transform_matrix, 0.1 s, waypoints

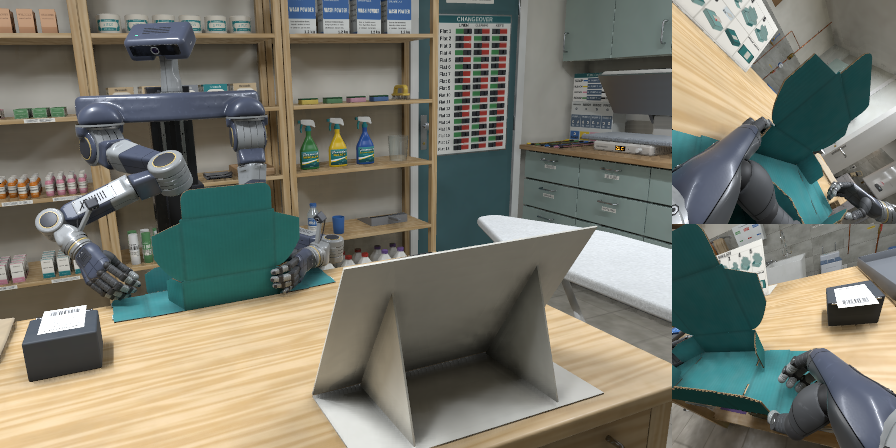R 440 -180 909, -1 76 -64, 99 -6 -9, 40, tips 15 19 125, 22 74 125, 4 74 125, -12 75 122, -27 77 109. L 501 126 919, -12 -99 2, -99 12 2, 96, tips 15 36 106, 21 -130 107, 4 -131 108, -12 -130 104, -31 -127 81. Base. Camera 1773 -190 1347, -90 36 -25, 38 92 -3
right matrix: 0.107 0.994 -0.011 0.440 0.642 -0.061 0.764 -0.180 0.759 -0.089 -0.645 0.909; gripper: 0.040; thumb: 0.015 0.019 0.125; index: 0.022 0.074 0.125; middle: 0.004 0.074 0.125; ring: -0.012 0.075 0.122; little: -0.027 0.077 0.109
left matrix: 0.023 -0.992 -0.120 0.501 0.014 0.121 -0.993 0.126 1.000 0.021 0.017 0.919; gripper: 0.096; thumb: 0.015 0.036 0.106; index: 0.021 -0.130 0.107; middle: 0.004 -0.131 0.108; ring: -0.012 -0.130 0.104; little: -0.031 -0.127 0.081
base: 0.000 0.000 0.000

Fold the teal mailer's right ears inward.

right matrix: 0.108 0.994 -0.016 0.434 0.641 -0.057 0.766 -0.157 0.760 -0.093 -0.643 0.908; index: 0.021 0.073 0.125
left matrix: 0.050 -0.991 -0.121 0.500 0.041 0.123 -0.992 0.123 0.998 0.044 0.046 0.908; thumb: 0.013 0.031 0.109; index: 0.020 -0.127 0.109; middle: 0.004 -0.130 0.109; little: -0.031 -0.128 0.077
